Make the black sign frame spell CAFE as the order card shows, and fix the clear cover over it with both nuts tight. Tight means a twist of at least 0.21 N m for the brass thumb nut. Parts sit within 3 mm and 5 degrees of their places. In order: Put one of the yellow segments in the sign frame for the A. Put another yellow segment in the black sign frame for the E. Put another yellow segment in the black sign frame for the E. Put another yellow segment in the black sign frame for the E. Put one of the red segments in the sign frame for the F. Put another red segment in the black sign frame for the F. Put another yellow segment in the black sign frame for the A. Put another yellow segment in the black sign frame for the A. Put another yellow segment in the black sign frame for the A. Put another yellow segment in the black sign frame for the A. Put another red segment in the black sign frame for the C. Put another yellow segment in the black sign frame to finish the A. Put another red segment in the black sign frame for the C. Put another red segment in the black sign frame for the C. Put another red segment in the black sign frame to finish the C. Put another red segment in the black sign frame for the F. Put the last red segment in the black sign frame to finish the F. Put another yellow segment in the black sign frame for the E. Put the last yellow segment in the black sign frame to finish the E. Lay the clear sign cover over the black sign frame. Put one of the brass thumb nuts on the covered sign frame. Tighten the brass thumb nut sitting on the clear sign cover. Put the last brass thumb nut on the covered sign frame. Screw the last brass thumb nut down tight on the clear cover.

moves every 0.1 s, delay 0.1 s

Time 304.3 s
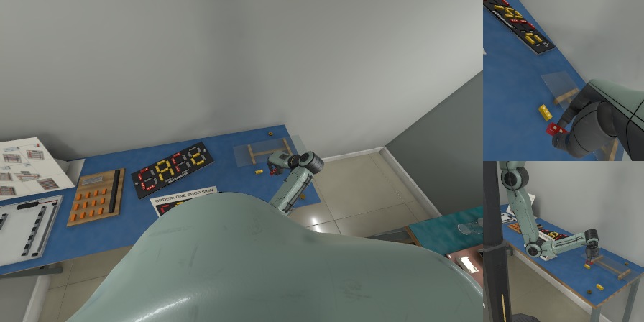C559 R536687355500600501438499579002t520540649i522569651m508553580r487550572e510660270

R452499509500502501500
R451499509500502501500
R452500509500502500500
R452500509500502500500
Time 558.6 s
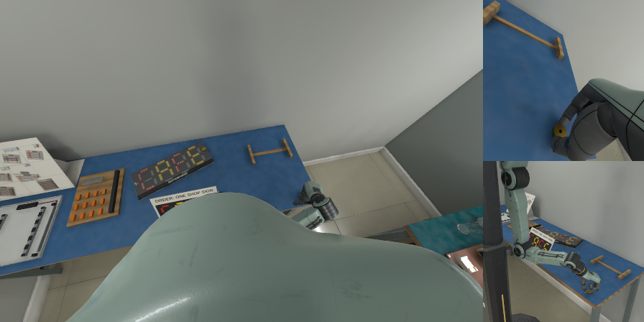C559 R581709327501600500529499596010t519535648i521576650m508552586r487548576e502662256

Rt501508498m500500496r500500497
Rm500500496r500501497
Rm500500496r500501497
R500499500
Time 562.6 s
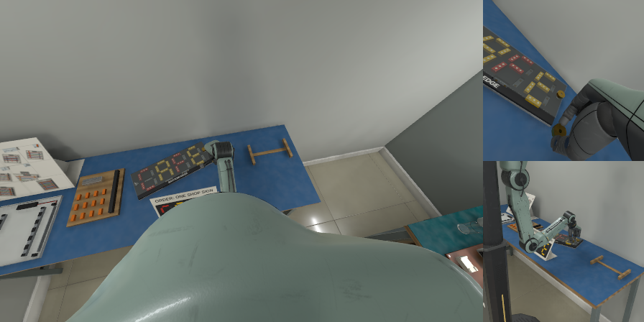C559 R455688372501600500448500586011t520536648i521576650m508554576r487552568e491661270

R451499494500490501500
R451500494500490501500
R450500494500490501500
R449500493500490501500
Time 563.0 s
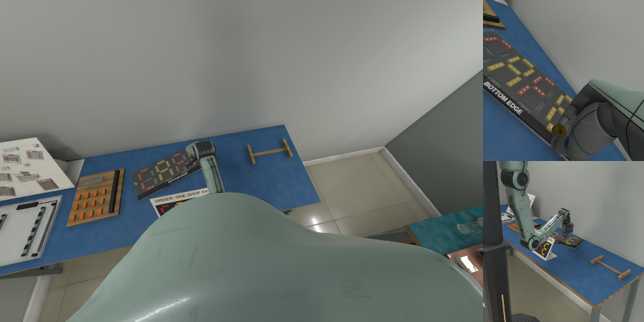C559 R436688369501600500437500578011t520536648i521576650m508554576r487552568e488660273

R449501493500491501500
R450500492500491501500
R450499492500490501500
R450500491500490501500
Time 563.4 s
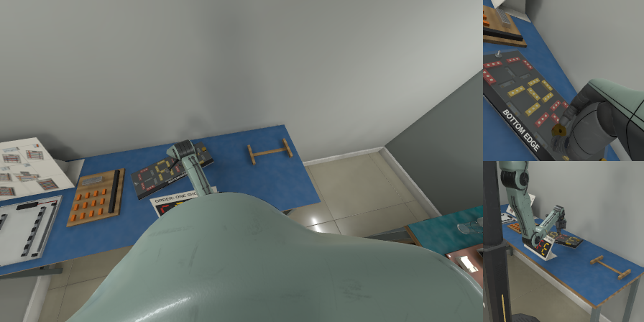C559 R414688366501600500427500568010t520536648i521576650m508554576r487552568e481658278

R451500490500490502500
R451500489500490502500
R451500488500491501500
R451500486500494501500
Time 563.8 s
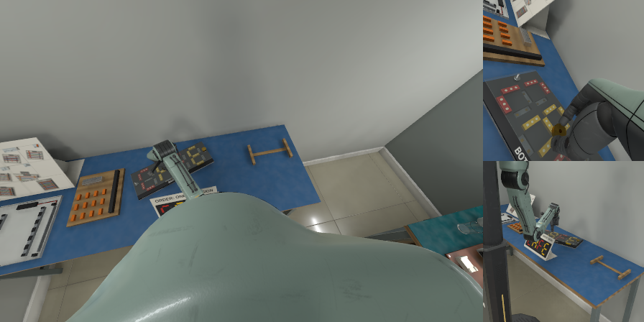C559 R389688360500600500416500555010t520536648i521576650m508554576r487552568e469654284

R452500484500496501500
R455500483
R458501483
R462502484
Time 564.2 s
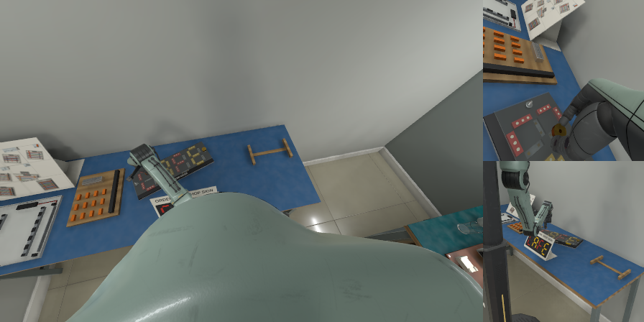C559 R370689354500600500414500552010t520536648i521576650m508554576r487552568e461651285

R466503485
R471505487
R476507490
R483510493
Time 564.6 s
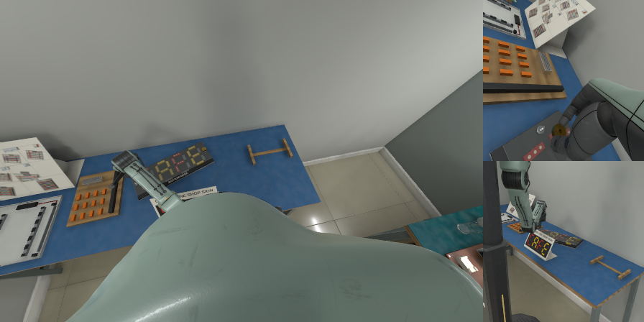C559 R356691348500600500414500552010t520536648i521576650m508554576r487552568e453647285

R489512495
R495511498
R499508500
R500504500
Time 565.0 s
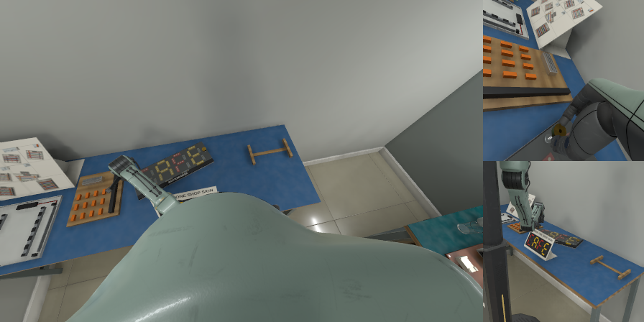C559 R352696346500600500414500552010t520536648i521576650m508554576r487552568e450646285

hold
hold
R501501499
R502502498
R502502497
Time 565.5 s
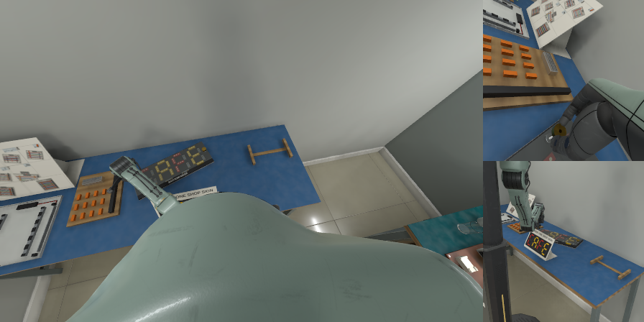C559 R352697346499600500414499552010t520536648i521576650m508554576r487552568e450646284

R501502498
hold
hold
hold
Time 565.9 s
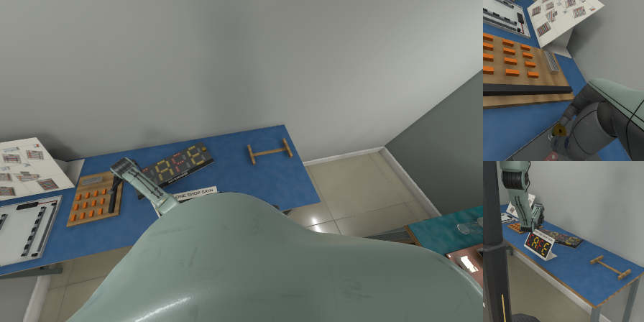C559 R352697345499600500414499552010t520536648i521576650m508554576r487552568e451647284

R501500500
R501501500
hold
R500501500
Rt500507498
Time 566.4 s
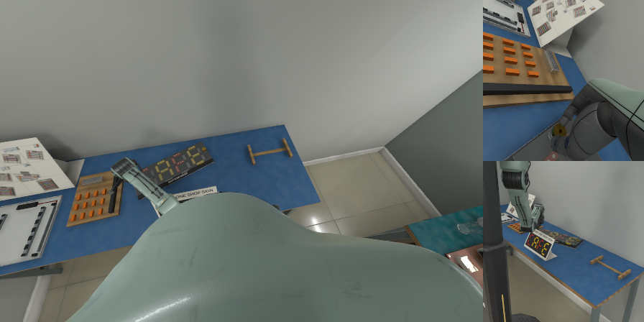C559 R352698345499600500414499552010t520536648i521576650m508554576r487552568e451647284

R500501500
hold
hold
R500501500
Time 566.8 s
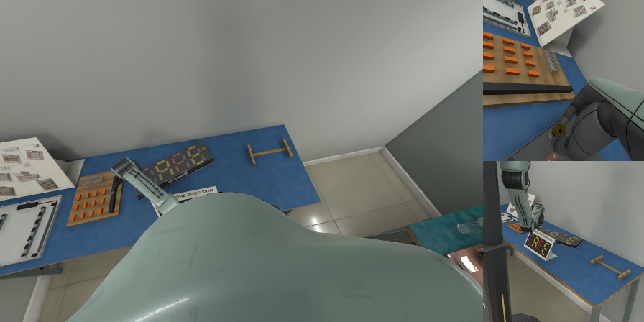C559 R352698345499600500414499552011t520536648i521576650m508554576r487552568e451647284

hold
R500501500
hold
R500501500
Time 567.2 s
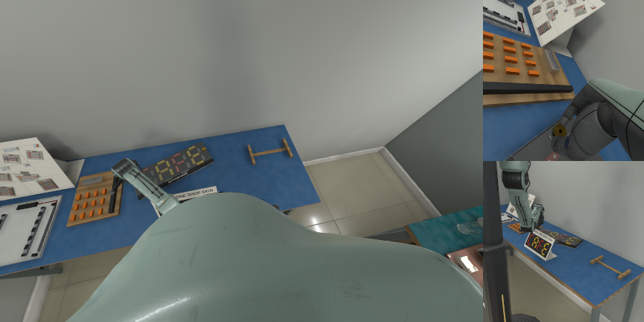C559 R352699345499600500414499552011t520536648i521576650m508554576r487552568e451647284

hold
R500501500
hold
R501501500
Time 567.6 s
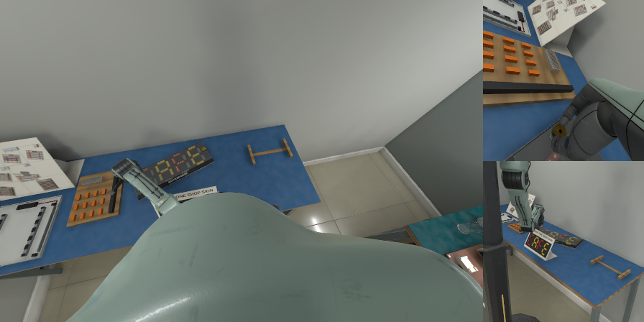C559 R352699345499600500414499552011t520536648i521576650m508554576r487552568e451647284

hold
R500501499
R500501499
R500499500
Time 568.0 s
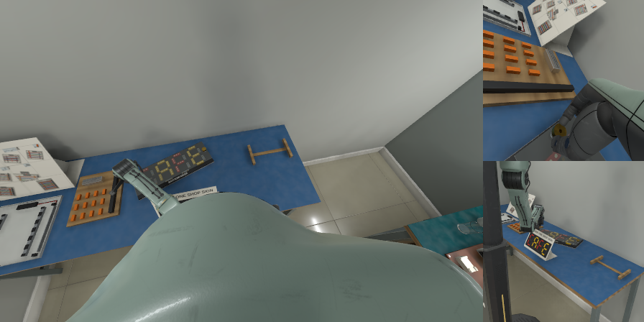C559 R352700345499600500414499552010t520536648i521576650m508554576r487552568e451647283

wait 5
Rt501509498i501491498
Rt500502499i500499499m500500502r500500501
Rt500495500i500505500m500500503r500499503
R501500500t497496500i503504500m500500503
R501500500t491499500i509501500m500500503r500499503
Rt485504500i514496500
